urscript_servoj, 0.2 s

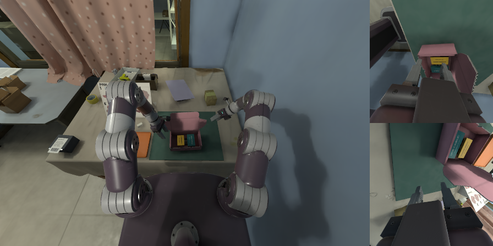R joints 17 61 7 73 44 52 107, 561 -219 910, 11 54 -84, -43 78 44, 48. L joints 3 45 14 97 31 37 46, 441 138 900, -14 -32 -94, 97 -25 -6, 48. Torso joints 758. Base. Head 0 54. Camera 17 0 1624, 58 0 -81, 0 -100 0
servoj([0.3048, 1.0591, 0.1292, 1.2683, 0.7617, 0.9083, 1.8684]) # right
rq_move(126) # right
servoj([0.0483, 0.7936, 0.2433, 1.6845, 0.5351, 0.6518, 0.8105]) # left
rq_move(124) # left
set_torso([0.758])
set_base([0.000, 0.000, 0.0000])
set_head([0.0011, 0.9501])

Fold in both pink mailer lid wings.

servoj([0.1271, 0.7957, 0.2366, 1.6841, 0.6126, 0.6895, 0.9499]) # left
set_base([0.000, 0.000, -0.0002])
set_head([0.0002, 0.9481])
